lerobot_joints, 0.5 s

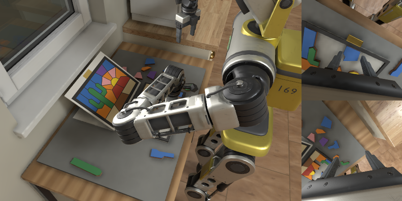R joints 63 87 -67 132 -93 88 -105, 300 -329 201, 0 0 -100, -50 -87 0, 81. L joints 64 17 -102 115 -120 84 -65, 265 6 49, 0 0 -100, -22 98 0, 56. Torso joints 474. Base. Camera 132 637 839, 22 -63 -75, -94 -33 0
{"right_j1.pos": 63.0, "right_j2.pos": 87.3, "right_j3.pos": -66.5, "right_j4.pos": 132.4, "right_j5.pos": -93.0, "right_j6.pos": 88.2, "right_j7.pos": -105.1, "right_grip.pos": 74, "left_j1.pos": 64.4, "left_j2.pos": 16.6, "left_j3.pos": -102.0, "left_j4.pos": 114.8, "left_j5.pos": -120.3, "left_j6.pos": 84.0, "left_j7.pos": -64.9, "left_grip.pos": 51, "t1.pos": 473.5, "forward.pos": 0.0, "left.pos": 0.0, "turn_left.pos": 0.0}

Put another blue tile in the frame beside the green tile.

{"right_j1.pos": 63.0, "right_j2.pos": 87.3, "right_j3.pos": -66.5, "right_j4.pos": 132.4, "right_j5.pos": -93.0, "right_j6.pos": 88.2, "right_j7.pos": -105.1, "right_grip.pos": 74, "left_j1.pos": 67.3, "left_j2.pos": 33.7, "left_j3.pos": -103.9, "left_j4.pos": 128.6, "left_j5.pos": -121.4, "left_j6.pos": 82.2, "left_j7.pos": -69.4, "left_grip.pos": 48, "t1.pos": 473.5, "forward.pos": -0.2, "left.pos": 0.0, "turn_left.pos": 0.0}
